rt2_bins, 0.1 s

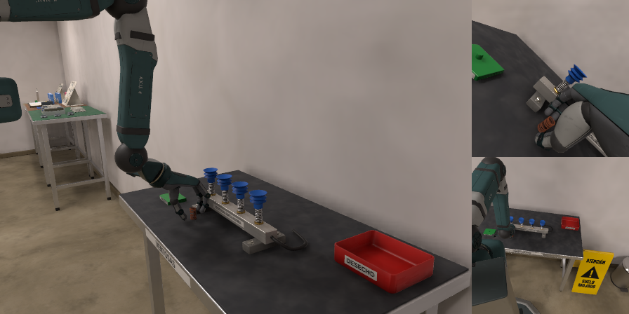R 504 -141 24, 18 -6 -98, 92 -33 20, 35, tips 15 22 125, 21 71 125, 4 72 126. Base. Camera -180 -852 415, 76 61 -24, 62 -79 -4

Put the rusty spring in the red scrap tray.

0 128 128 128 128 128 128 180 128 133 128 128 125 128 128 123 128 128 128 128
